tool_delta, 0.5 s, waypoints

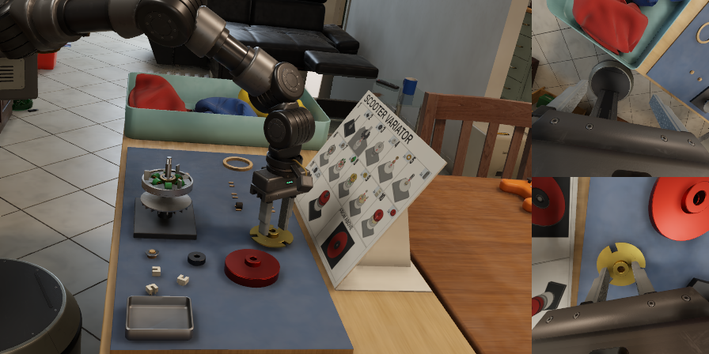R 94 579 1092, 0 100 0, -77 0 -63, 40. L -319 299 1624, 0 100 0, 52 0 -85, 110. Base. Camera 623, 5 40 92, 99 -13 0

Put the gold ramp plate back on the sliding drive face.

R500501507 L500500500 B500500500
